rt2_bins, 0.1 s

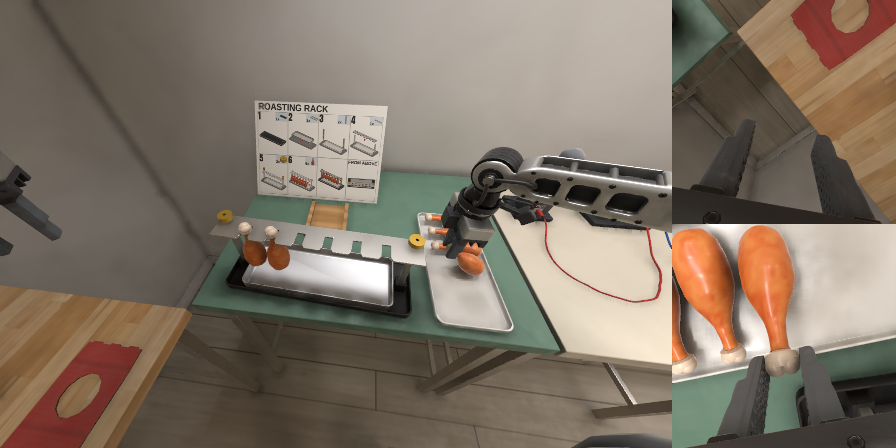R 424 -293 91, 0 0 -100, -98 19 0, 25. L 367 437 252, 0 0 -100, -46 89 0, 45. Base. Head -4 46. Camera 120 -6 504, 69 -5 -72, -7 -100 0

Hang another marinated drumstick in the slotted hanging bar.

0 127 123 143 128 128 128 202 128 128 128 128 128 128 150 128 128 128 128 128
